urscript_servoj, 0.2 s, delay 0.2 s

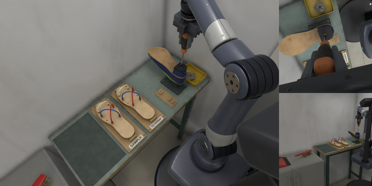R joints 29 11 66 0 103 64, 387 -178 323, 1 0 -100, -100 5 -1, 29. Torso joints 427. Base. Camera 56 363 884, 43 -35 -83, -70 -71 -7
servoj([0.5006, 0.1868, 1.1453, 0.0007, 1.8045, 1.1185])
rq_move(187)
set_torso([0.427])
set_base([0.000, 0.000, 0.0000])

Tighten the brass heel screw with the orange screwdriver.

servoj([0.4993, 0.1891, 1.1620, -0.0029, 1.7888, 1.4028])
rq_move(255)
